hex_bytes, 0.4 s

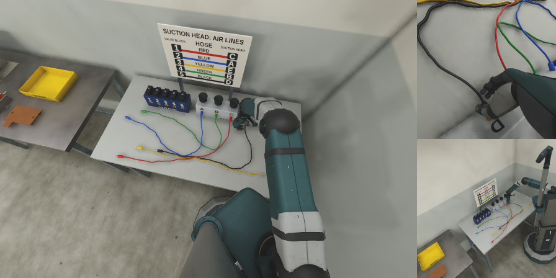R 223 871 476, 59 78 19, -79 61 -8, 24, tips 15 28 124, 24 66 126, 7 66 125. Base. Head 53 66. Camera 923, 0 91 41, 100 0 0

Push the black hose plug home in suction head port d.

83D8107F77F8699639C15800800800800800800800800800800800800800800
